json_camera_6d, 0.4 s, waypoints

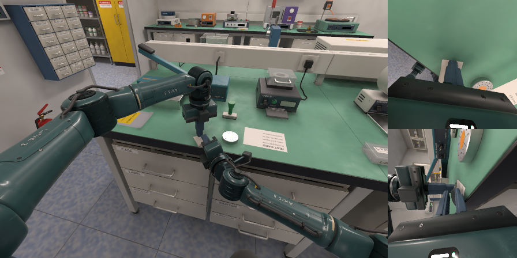R 41 39 593, -27 -47 84, 34 77 54, 14. L 22 14 631, 2 79 61, 94 -22 25, 0. Head 15 38. Camera 1267, 0 -79 -61
{"right": {"position": [0.041, 0.039, 0.593], "rotation": [0.902, -0.429, 0.045, 0.340, 0.771, 0.539], "gripper": 0.014}, "left": {"position": [0.022, 0.014, 0.631], "rotation": [-0.336, -0.571, 0.749, 0.942, -0.221, 0.253], "gripper": 0.000}, "head": [0.261, 0.664]}

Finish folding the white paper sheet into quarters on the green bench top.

{"right": {"position": [0.044, 0.042, 0.584], "rotation": [0.902, -0.430, 0.044, 0.339, 0.766, 0.547], "gripper": 0.014}, "left": {"position": [0.021, 0.023, 0.639], "rotation": [-0.339, -0.574, 0.745, 0.941, -0.216, 0.261], "gripper": 0.000}, "head": [0.261, 0.664]}
